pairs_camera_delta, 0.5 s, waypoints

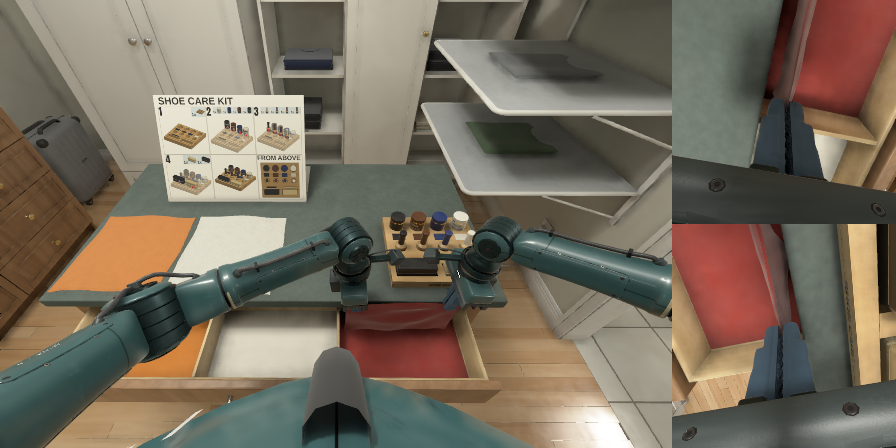R 246 171 630, -10 70 70, -1 -71 71, 2. L 44 173 628, 10 70 70, 0 71 -71, 2. Base. Head 0 45. Camera 1426, 0 -71 -71

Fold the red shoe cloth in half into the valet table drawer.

R: position x=+4 y=+30 z=+1 grip=-2 | L: position x=+4 y=+30 z=+1 grip=-2
